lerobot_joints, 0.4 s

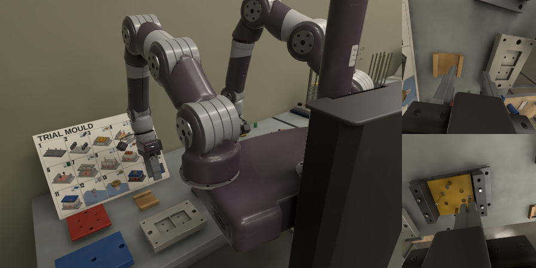R joints -24 40 12 116 -2 13 16, 372 -49 139, 0 -1 -100, 17 -99 1, 5. L joints 10 47 14 99 0 35 -91, 394 248 121, -26 -4 -96, -95 -15 26, 45. Torso joints 863. Base. Camera -378 387 644, 83 -34 -44, -40 -91 -5
{"right_j1.pos": -24.4, "right_j2.pos": 39.8, "right_j3.pos": 11.9, "right_j4.pos": 115.6, "right_j5.pos": -1.5, "right_j6.pos": 13.0, "right_j7.pos": 16.1, "right_grip.pos": 5, "left_j1.pos": 9.9, "left_j2.pos": 47.2, "left_j3.pos": 13.6, "left_j4.pos": 99.4, "left_j5.pos": -0.5, "left_j6.pos": 35.0, "left_j7.pos": -90.6, "left_grip.pos": 48, "t1.pos": 862.9, "forward.pos": 0.0, "left.pos": 0.0, "turn_left.pos": 0.0}

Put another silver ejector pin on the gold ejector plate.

{"right_j1.pos": -27.5, "right_j2.pos": 46.5, "right_j3.pos": 13.8, "right_j4.pos": 110.9, "right_j5.pos": -0.2, "right_j6.pos": 8.8, "right_j7.pos": 18.0, "right_grip.pos": 5, "left_j1.pos": 9.9, "left_j2.pos": 47.2, "left_j3.pos": 13.6, "left_j4.pos": 99.4, "left_j5.pos": -0.4, "left_j6.pos": 34.9, "left_j7.pos": -90.7, "left_grip.pos": 48, "t1.pos": 862.9, "forward.pos": -0.2, "left.pos": 0.0, "turn_left.pos": 0.0}
